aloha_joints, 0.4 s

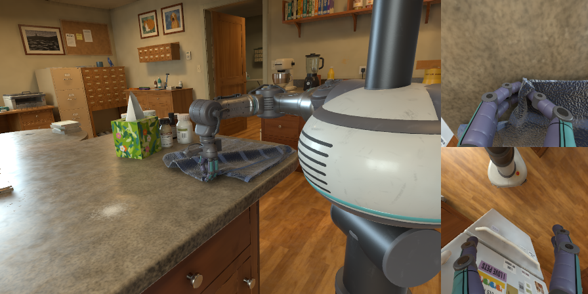R joints 149 -8 56 82 -22 -75 -30, 270 55 1098, 0 0 -100, 0 100 0, 83, tips 0 -50 96, 8 49 97, -8 49 97. L joints 111 100 -110 116 94 -91 84, -241 310 925, -1 1 -100, -49 87 1, 4, tips 0 19 95, 8 3 95, -8 4 95. Torso joints 329. Camera -282 -329 1197, 11 95 -28, 99 -13 -5
[1.939, 1.747, -1.920, 2.028, 1.647, -1.585, 1.459, 0.05, 0.000, 0.019, 0.095, 0.008, 0.003, 0.095, -0.008, 0.004, 0.095, 2.607, -0.135, 0.986, 1.438, -0.384, -1.305, -0.523, 1.00, 0.000, -0.050, 0.096, 0.008, 0.049, 0.097, -0.008, 0.049, 0.097, 0.329]

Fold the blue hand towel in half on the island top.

[1.846, 1.752, -1.962, 2.024, 1.568, -1.700, 1.456, 0.00, 0.000, 0.001, 0.088, 0.008, 0.015, 0.088, -0.008, 0.015, 0.088, 2.607, -0.134, 0.986, 1.438, -0.384, -1.306, -0.523, 1.00, 0.000, -0.050, 0.096, 0.008, 0.049, 0.097, -0.008, 0.049, 0.097, 0.329]
